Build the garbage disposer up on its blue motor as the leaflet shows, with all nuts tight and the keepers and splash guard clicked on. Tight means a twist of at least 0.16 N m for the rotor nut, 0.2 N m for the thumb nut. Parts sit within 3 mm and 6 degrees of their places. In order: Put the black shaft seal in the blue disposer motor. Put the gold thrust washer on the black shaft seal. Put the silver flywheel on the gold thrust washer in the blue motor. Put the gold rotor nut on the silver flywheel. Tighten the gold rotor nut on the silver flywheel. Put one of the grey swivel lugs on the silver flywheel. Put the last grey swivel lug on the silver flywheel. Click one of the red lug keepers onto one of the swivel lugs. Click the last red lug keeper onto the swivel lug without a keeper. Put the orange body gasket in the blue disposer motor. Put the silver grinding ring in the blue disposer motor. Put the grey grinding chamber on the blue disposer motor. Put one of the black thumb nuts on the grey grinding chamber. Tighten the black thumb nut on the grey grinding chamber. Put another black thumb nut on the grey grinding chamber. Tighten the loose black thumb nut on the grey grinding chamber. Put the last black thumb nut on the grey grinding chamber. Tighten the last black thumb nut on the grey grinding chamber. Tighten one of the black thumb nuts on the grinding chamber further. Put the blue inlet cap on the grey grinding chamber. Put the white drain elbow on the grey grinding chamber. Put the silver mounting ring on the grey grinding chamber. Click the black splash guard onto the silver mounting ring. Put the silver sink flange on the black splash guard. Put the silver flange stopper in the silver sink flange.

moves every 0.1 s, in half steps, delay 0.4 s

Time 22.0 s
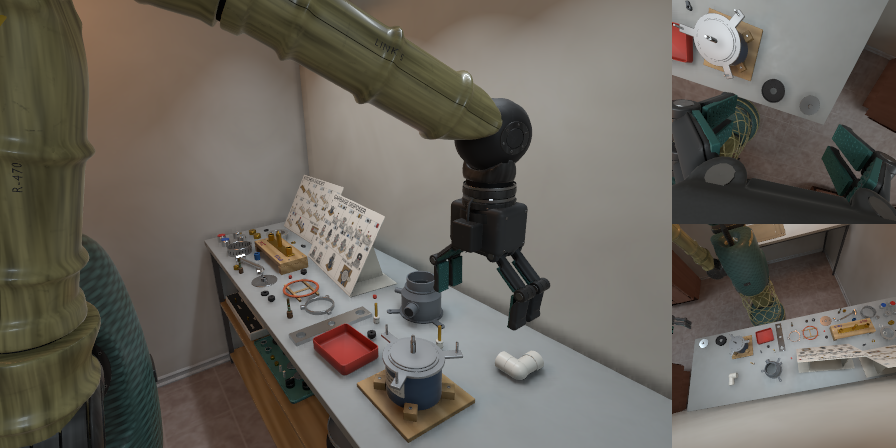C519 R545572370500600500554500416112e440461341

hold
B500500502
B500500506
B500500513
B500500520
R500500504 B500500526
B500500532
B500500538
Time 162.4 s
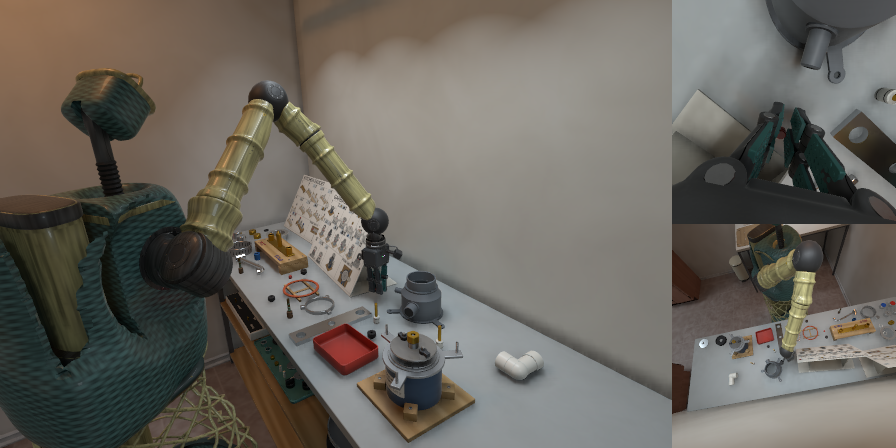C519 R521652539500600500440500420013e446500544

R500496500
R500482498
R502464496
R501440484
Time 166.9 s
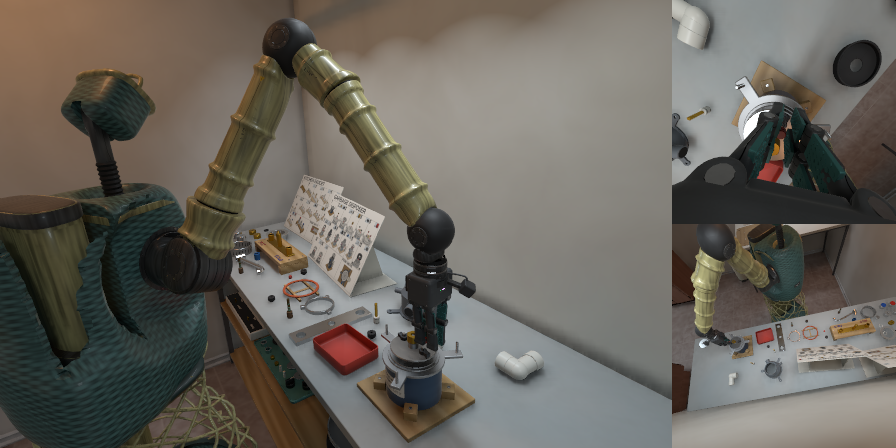C519 R538623420500600500428500430013e477476472

R498500502
R498496500
R498496500
hold
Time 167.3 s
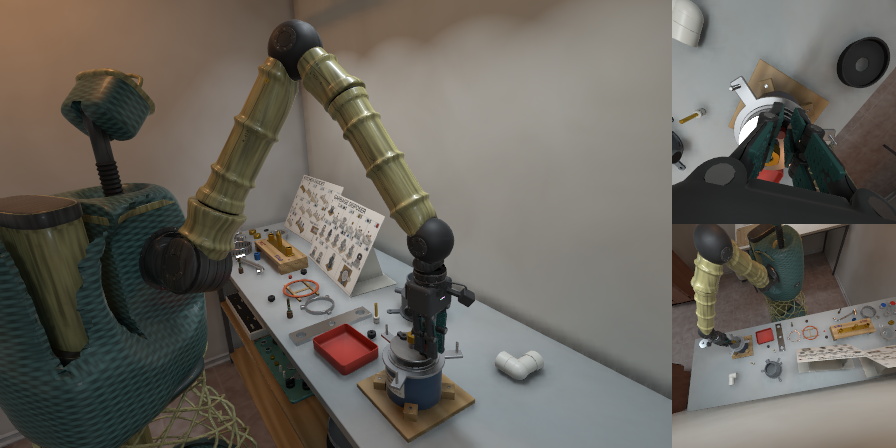C519 R537625420500600500428500430013e478476471

hold
hold
R500496502
hold
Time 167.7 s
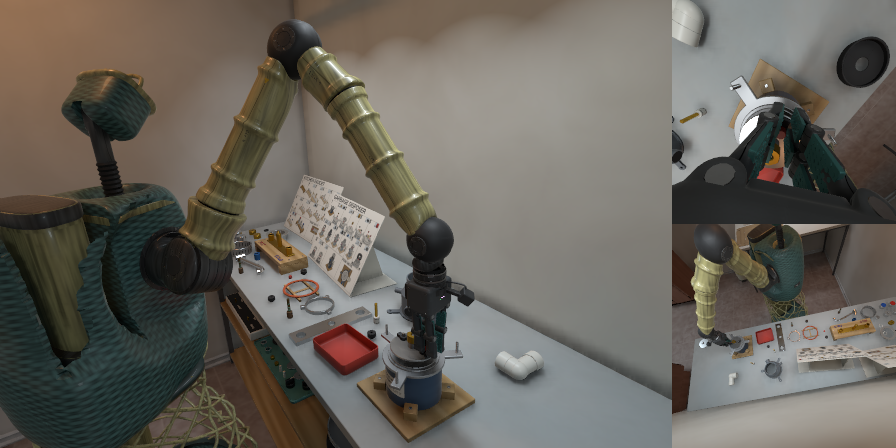C519 R537625420500600500428500431013e477476471

hold
hold
R500498500500502500514
R500498500500502500513
hold
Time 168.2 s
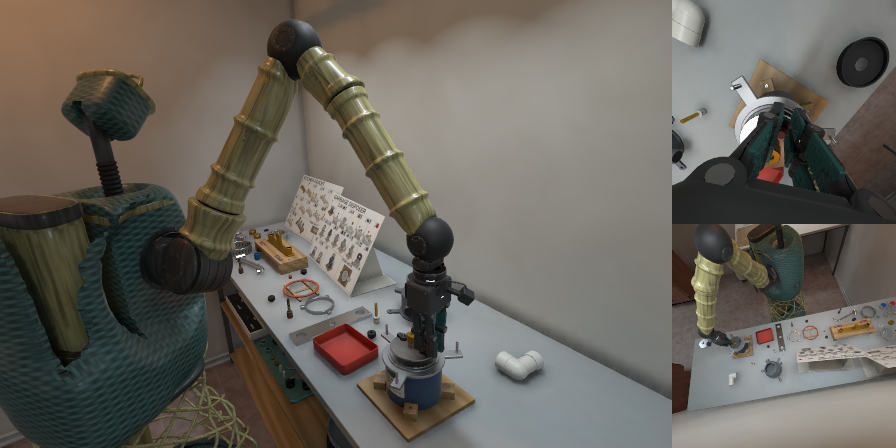C519 R537625421500600500428500430013e477476472

R498498500
hold
hold
hold
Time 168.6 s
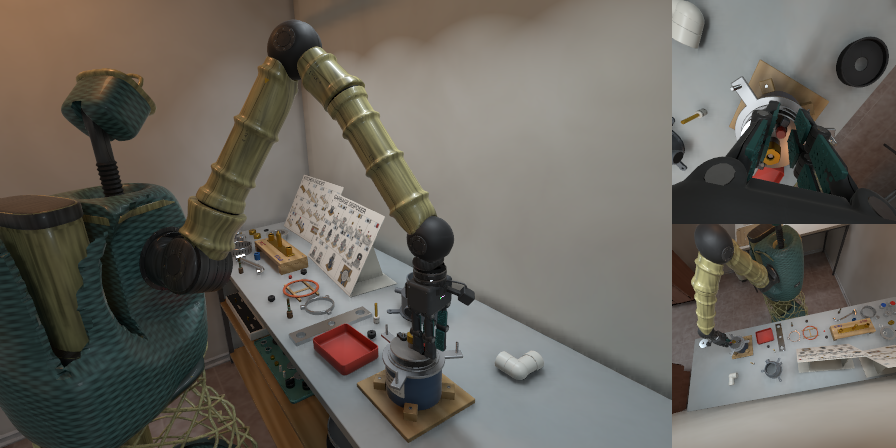C519 R538624420500600500428500431026e477476472

R498480502
R496462508500500500504
R490452537
R481458569
R478482591
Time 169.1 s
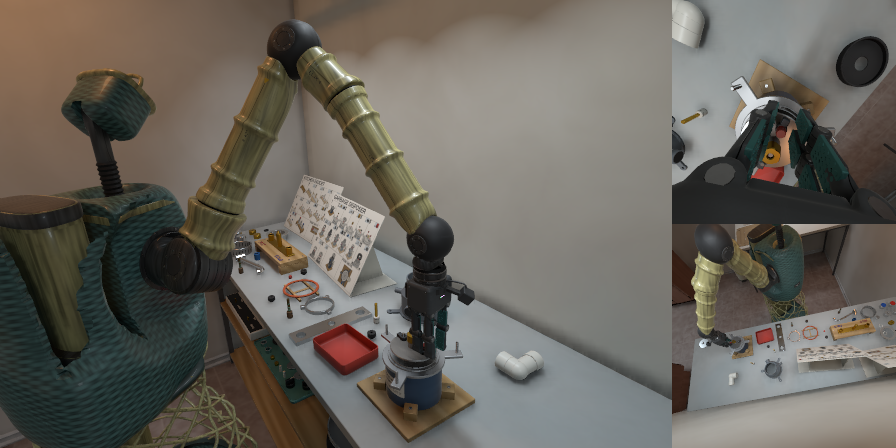C519 R537623421500600500428500431026e476475473

R477506601
R479518603e469506568
R477518603e467508568
R475516605
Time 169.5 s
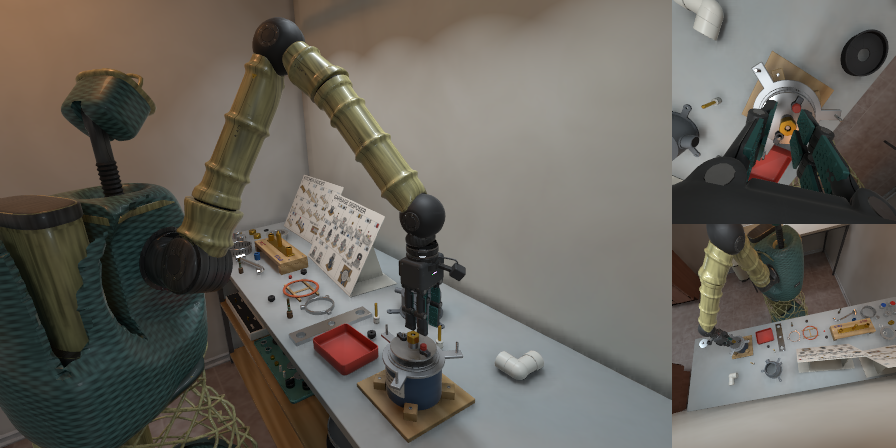C519 R534615434500600500428500431030e466473485

R473516605
R473514605
R471512605
R469510606
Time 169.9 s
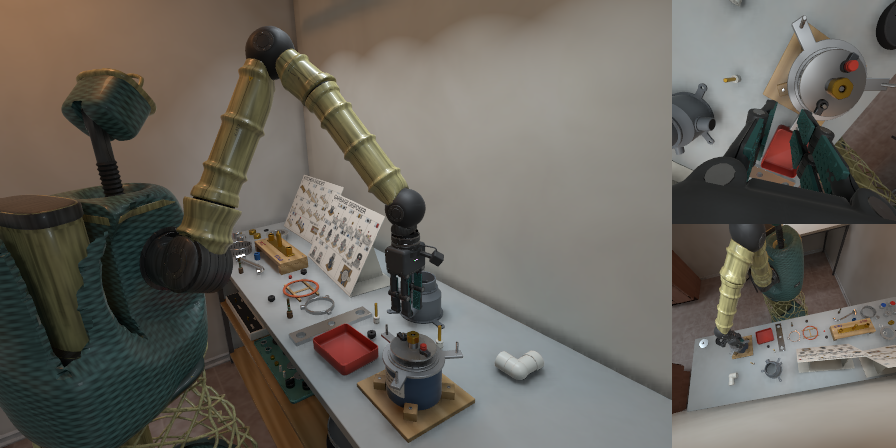C519 R529619456500600499427499431030e458474500

R467510604e447514557
R467512604e445516557
R465512604e444516551
R459510600e438516547
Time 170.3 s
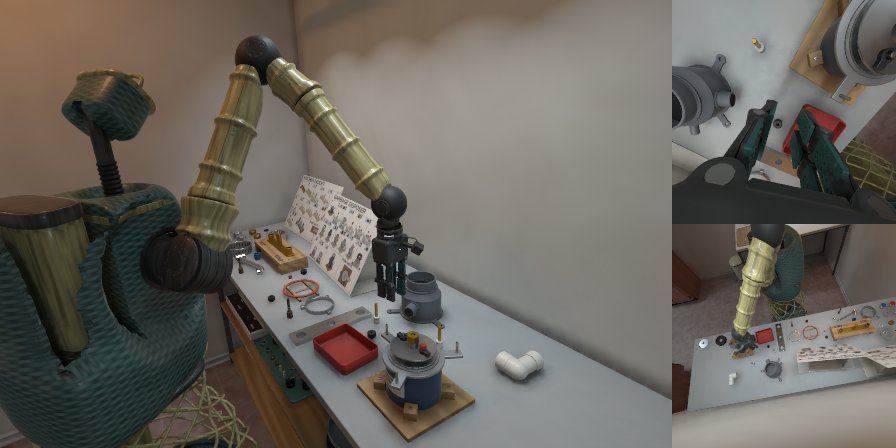C519 R523622479500600499428499431030e447477514

R453506596e430516543
R448504595e435502519
R444504593e451480484
R440504587e466468460
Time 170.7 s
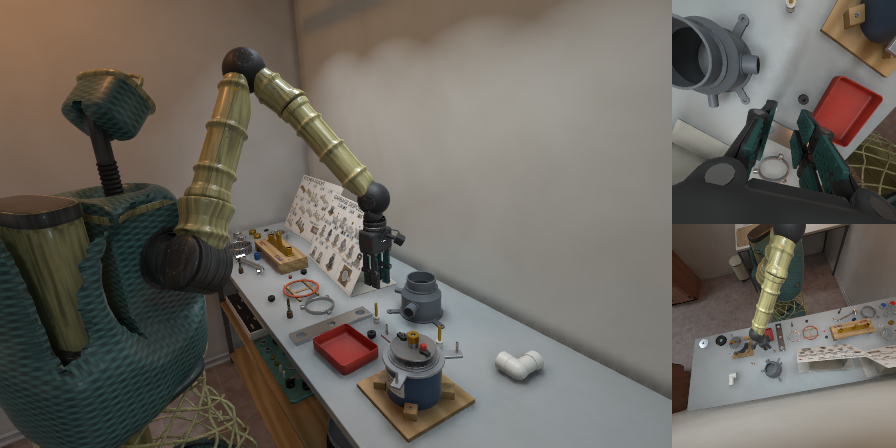C519 R515625502500600499428499431030e433481527

R434506583e476466453
R430506583e472474463
R430504581e475480471
R430504581e485480469
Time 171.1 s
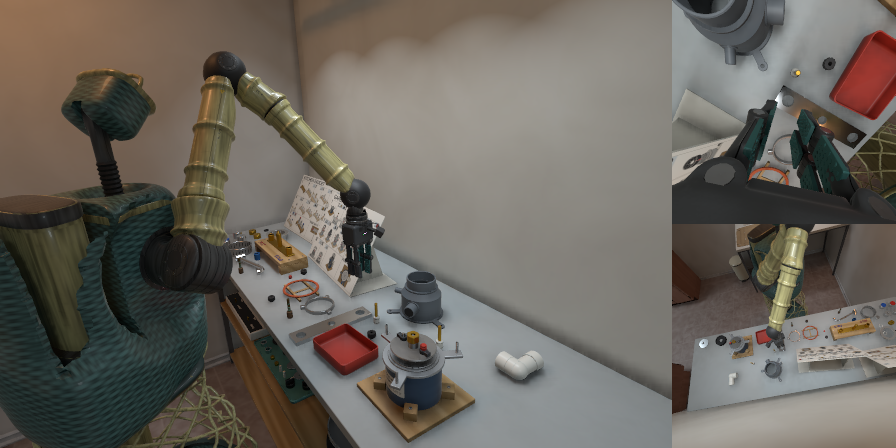C519 R503626522500600499428499431030e421480527

R428506582e491482472
R426510580e491488482
R426512580e497492486
R426510580e507492486
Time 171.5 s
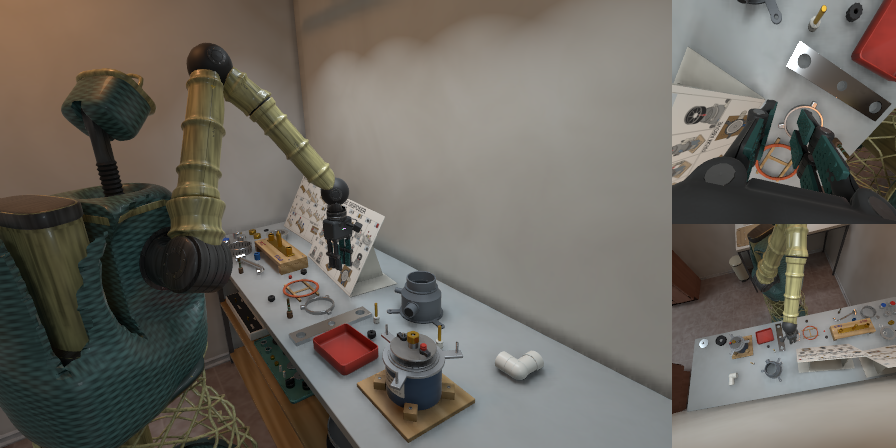C519 R487627539501600499428500431030e414476522

R428510580e504498494
R428510582e502502504
R426512584e510504508
R424514582e518506509
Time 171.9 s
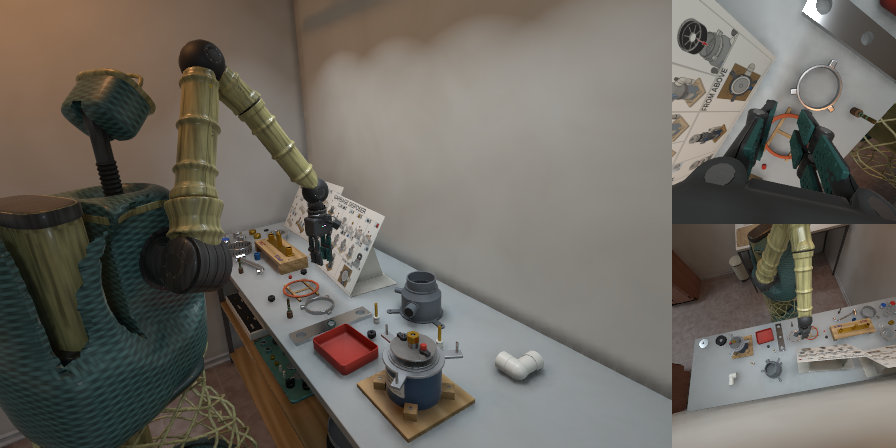C519 R473630554501600499428500431030e412475520

R425518576e519510515
R433534569e521522531
R443554561e536532544
R462564542e546534546
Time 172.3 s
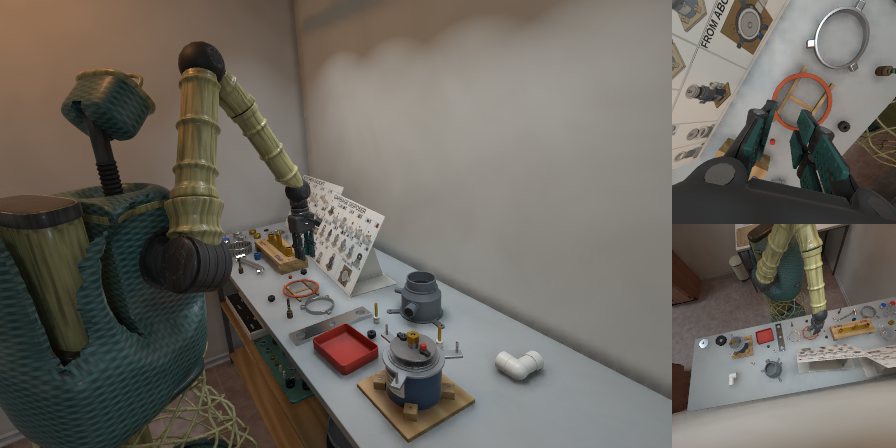C519 R457633572501600499428500431030e411475521

R483560523
R494546508
R496530502
R498514500
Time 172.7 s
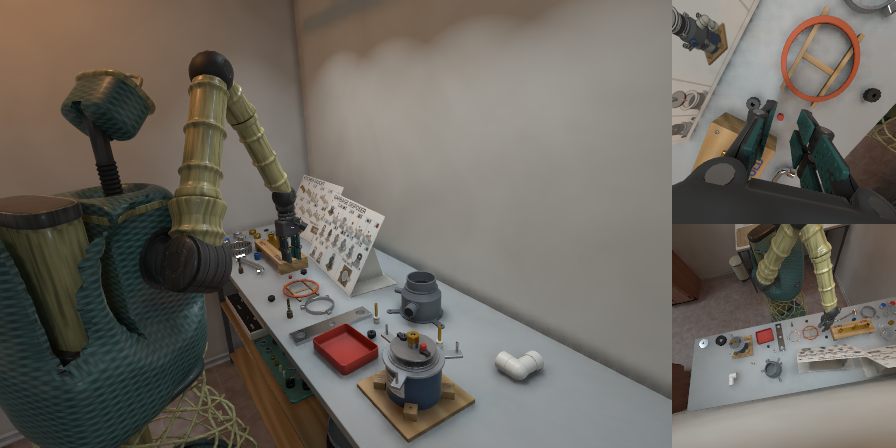C519 R443644586501600499428500431030e416482531

hold
hold
hold
R502520496
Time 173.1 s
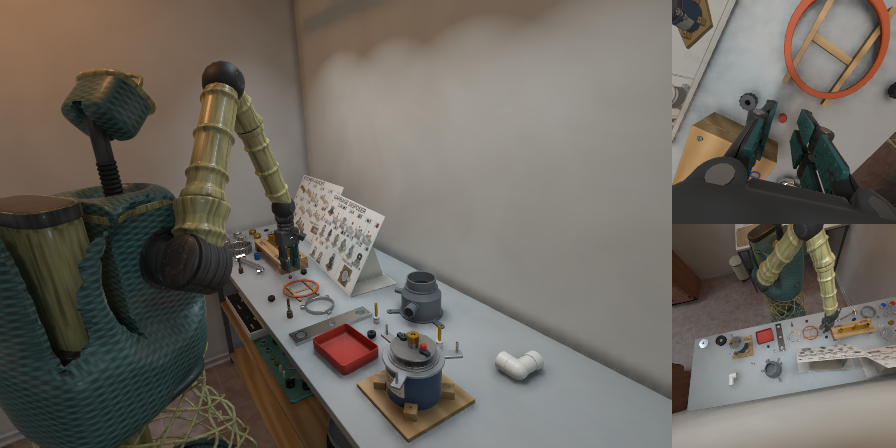C519 R442651587500600499428500431030e419486536

R506540492
R504540496
R502526500
R498516500
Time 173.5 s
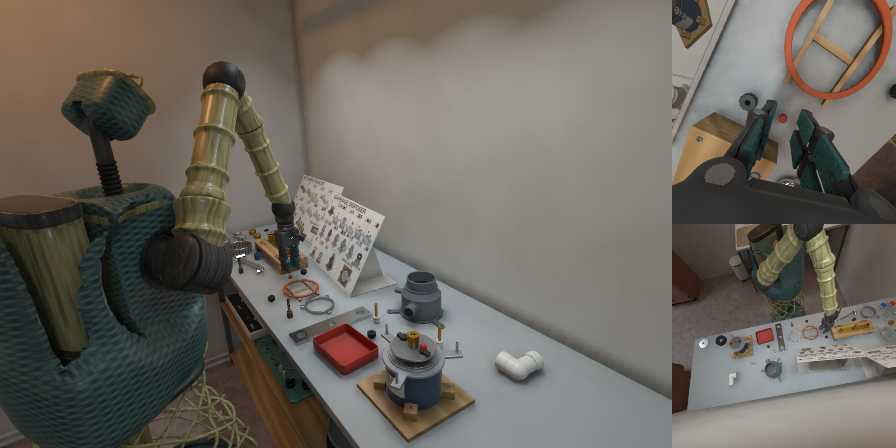C519 R442653587500600500428500431030e420488537

R498510500
R500506500
hold
hold
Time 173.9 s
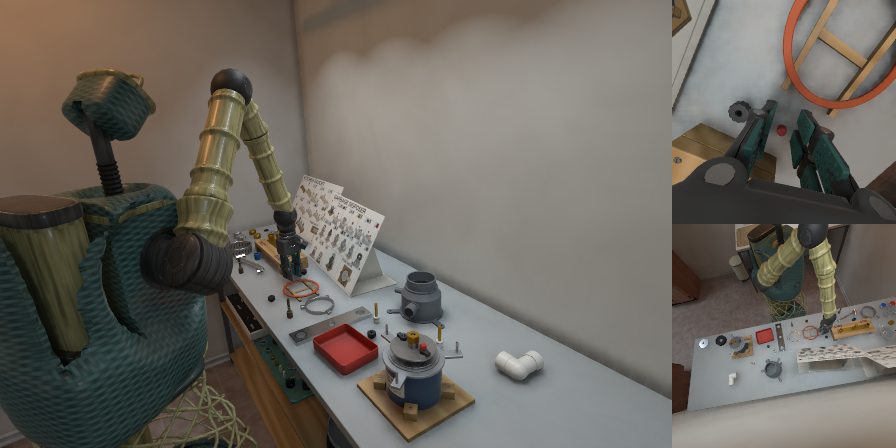C519 R442659586500600500428500431030e422492542

R500500500500500500470
hold
hold
hold
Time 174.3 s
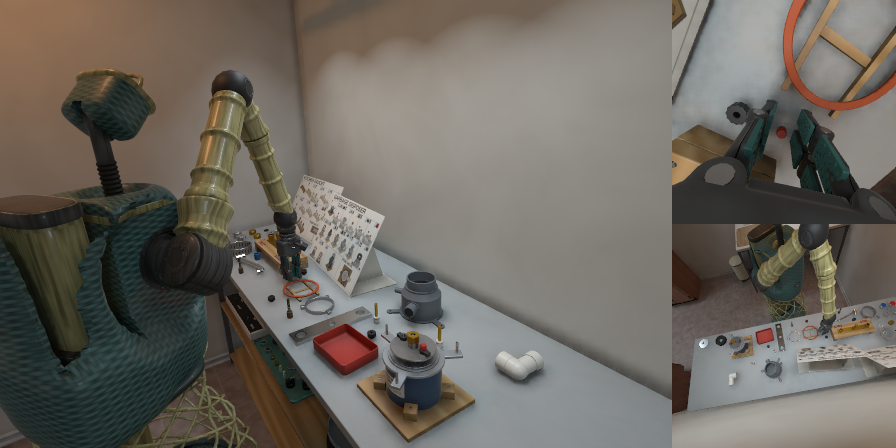C519 R442660586500600500428500431030e423492542

R498488500
R500470498
R500458498
R500454500
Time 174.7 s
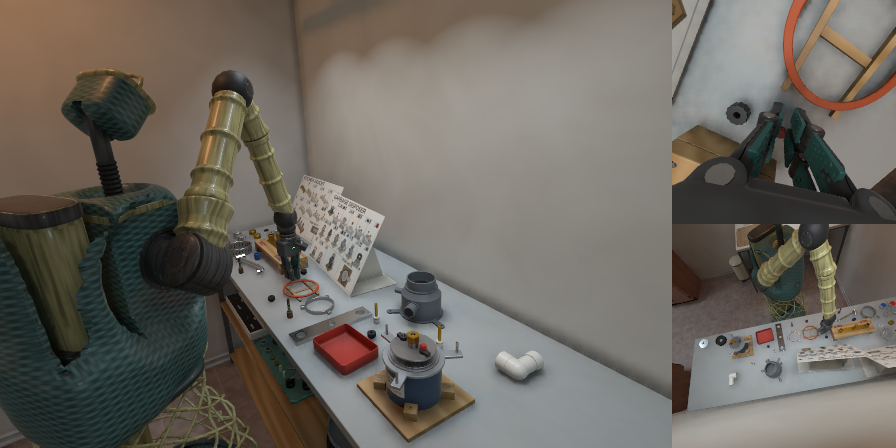C519 R443660586500600500428500431013e423492542

R498466500
R498482502
R500496500
hold
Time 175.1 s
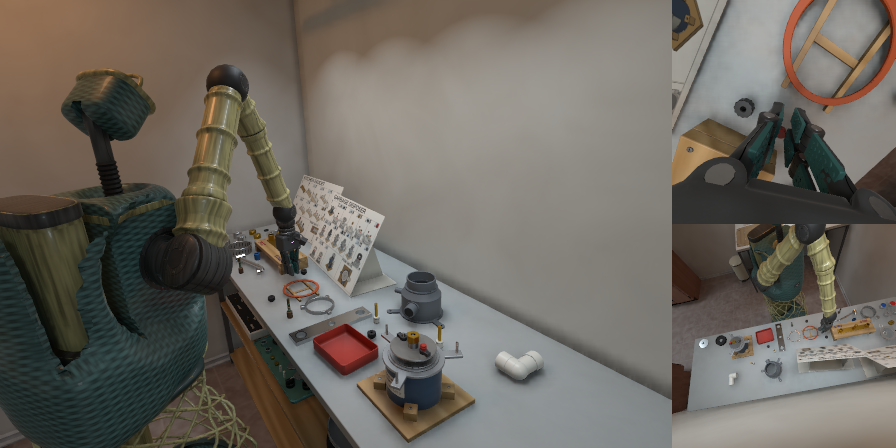C519 R443652586500600500428500431013e420487537

hold
hold
hold
R500502500
